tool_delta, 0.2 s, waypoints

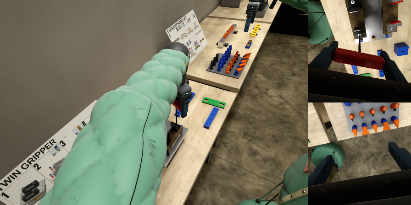R 475 420 979, 0 100 0, 54 0 84, 110. L 31 477 458, 0 100 0, -53 0 85, 83. Base. Camera 738, -7 70 72, 99 11 0

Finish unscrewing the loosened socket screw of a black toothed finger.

R501500500 L500501501500500500477 B500500500
